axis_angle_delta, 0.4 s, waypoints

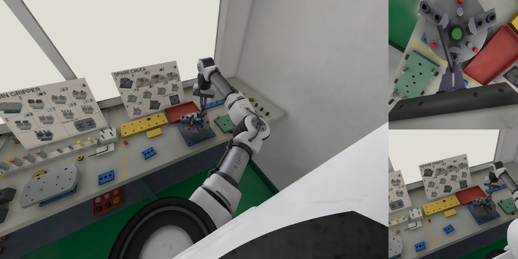R 761 -343 1002, 0 0 -100, 65 76 0, 7. Base. Head -26 49. Camera 241 -34 1475, 60 -29 -75, -44 -90 0

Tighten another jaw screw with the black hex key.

position: 0.0 0.0 -0.2; rotation: -0.15 0.08 0.99 1.3; gripper: 0.0
base: 0.0 0.0 0.0
